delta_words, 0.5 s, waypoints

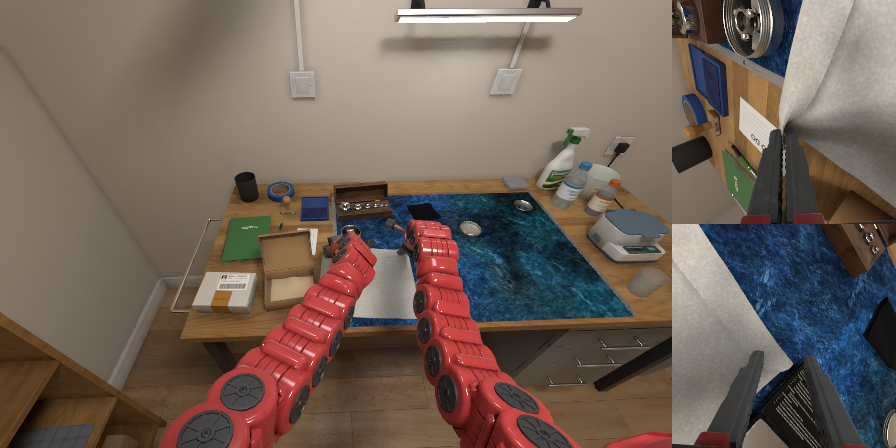R 225 713 649, 2 83 56, 61 -45 65, 40. L -30 714 637, -31 71 64, 25 71 -66, 3. Camera 1506, 0 69 73, 100 0 0

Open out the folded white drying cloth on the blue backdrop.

R right 10 up 10 away 24 L right 5 down 3 away 11 tipaway 2 cw 6 tipleft 1 open 27
